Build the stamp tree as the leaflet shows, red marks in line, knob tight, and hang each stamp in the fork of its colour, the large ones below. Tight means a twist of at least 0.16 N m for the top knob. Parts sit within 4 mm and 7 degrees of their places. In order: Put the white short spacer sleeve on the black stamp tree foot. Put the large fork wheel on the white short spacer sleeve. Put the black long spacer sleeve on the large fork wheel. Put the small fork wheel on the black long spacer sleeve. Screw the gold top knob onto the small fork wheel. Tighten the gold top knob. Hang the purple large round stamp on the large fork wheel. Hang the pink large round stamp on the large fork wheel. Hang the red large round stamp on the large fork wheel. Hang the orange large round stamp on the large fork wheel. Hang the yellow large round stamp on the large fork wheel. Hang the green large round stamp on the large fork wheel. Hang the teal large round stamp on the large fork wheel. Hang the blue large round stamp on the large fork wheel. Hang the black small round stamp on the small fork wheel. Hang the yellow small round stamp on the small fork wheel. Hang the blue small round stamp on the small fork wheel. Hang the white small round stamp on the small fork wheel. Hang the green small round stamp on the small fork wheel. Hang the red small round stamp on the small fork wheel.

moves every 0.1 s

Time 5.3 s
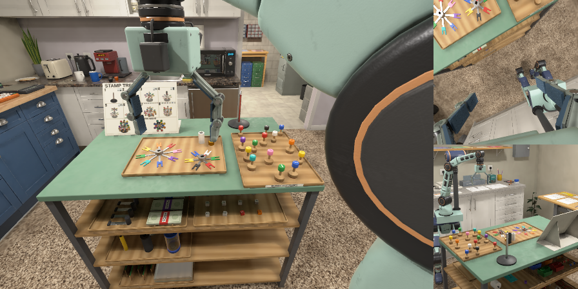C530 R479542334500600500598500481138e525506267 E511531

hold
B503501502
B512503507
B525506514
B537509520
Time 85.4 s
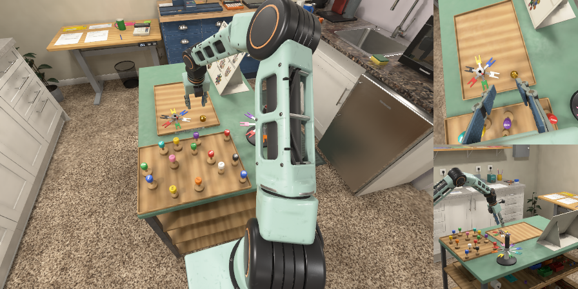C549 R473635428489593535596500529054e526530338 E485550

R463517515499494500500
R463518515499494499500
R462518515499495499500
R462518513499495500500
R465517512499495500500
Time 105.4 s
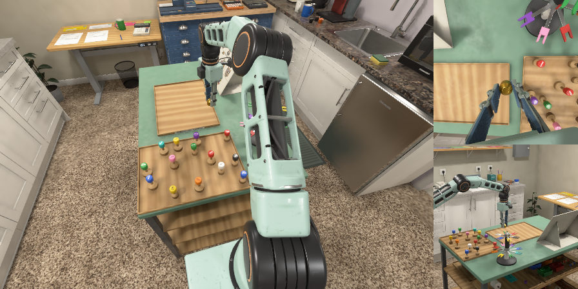C549 R493630430498600506552506415030e521540345 E485550

R524480488499482500500
R524480488499483500500
R524479489499483499500
R523479490499482499500
R523480490499482499500
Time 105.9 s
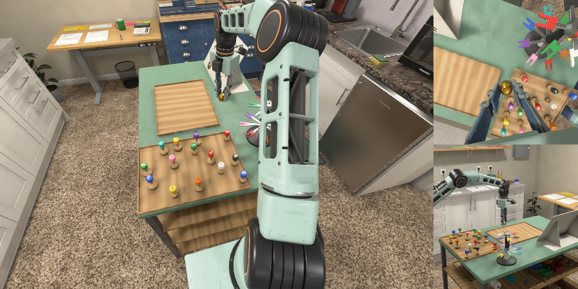C549 R506618423498600504578504437030e530531338 E485550

R523480490499483499500e517491490
R523479490499482499500
R525480490499482499500
R526482489499483500500
R527484489499483500500
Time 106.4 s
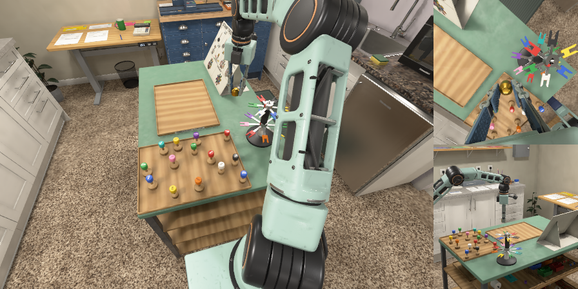C549 R519608418498600502594503466030e539525331 E485550

R528487490500482499500
R529492492500482499500
R530496494499482499500
R534499495499482499500
R535501496499483499500
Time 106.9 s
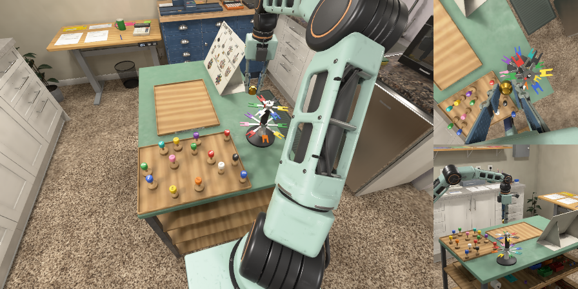C549 R536604414499600501600501500030e547522326 E485550

R536503496499483499500
R535504496500483499500
R529503496500486499500e517504496
R520501497500491500500
R509501499500496500500
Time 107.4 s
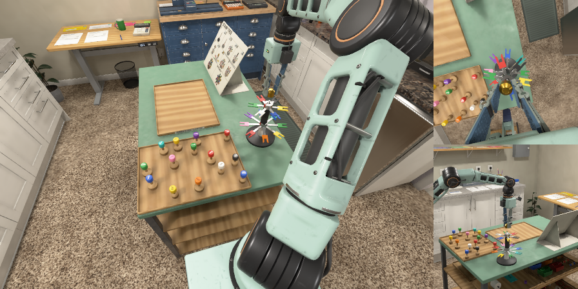C549 R552605412499600501596501526030e556524325 E485550

R502500500
hold
hold
R500502500
R500505500
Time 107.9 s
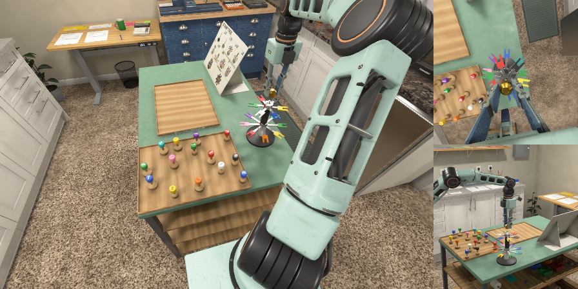C549 R553606412500600501596500527030e556524324 E485550

R499508500
R499509501499499500500
R499507501
R500505500500500500500
R500502499
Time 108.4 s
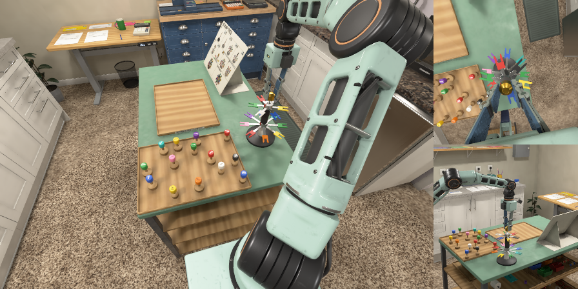C549 R552610412500600500596501528030e556526326 E485550

hold
hold
hold
R500500500
R499501500
R499502500
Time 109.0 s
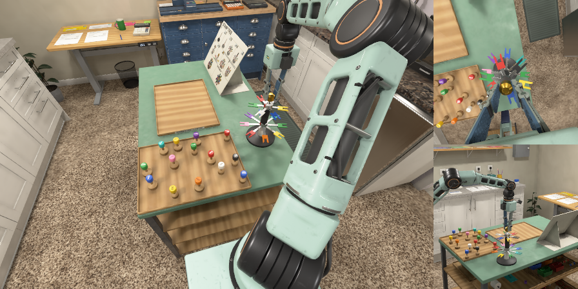C549 R552610412500600500596500528030e556525326 E485550

R500502499
R500502500
R500502500
R500502500
R500502500
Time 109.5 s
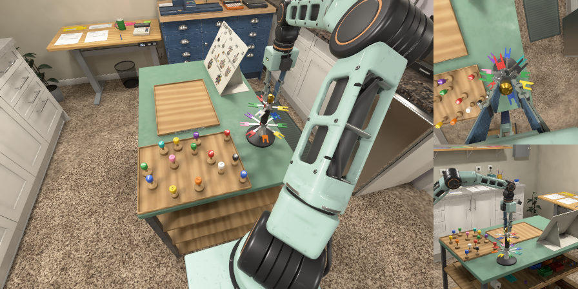C549 R552612412500600500596500528030e556526326 E485550

R500502500
R500503500
hold
R500502500
R500502500
